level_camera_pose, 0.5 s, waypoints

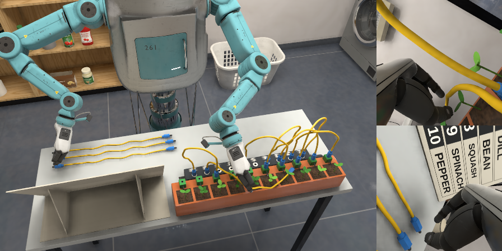R -501 937 726, -55 82 -14, 22 -2 -98, 12, tips 15 28 124, 15 66 125, 6 44 74. L 180 867 560, 42 87 -27, -12 35 93, 9, tips 15 -30 124, 15 -64 125, 6 -43 75. Base. Camera 987, -1 72 69, 100 1 0
R375734432445582486522498402012t500500500i500500500m500500500 L545717390542587473488535593009t500500500i500500500m500500500 B500500500

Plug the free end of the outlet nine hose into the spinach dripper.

Rm500500501 L546719390542587472488535593010t499500500
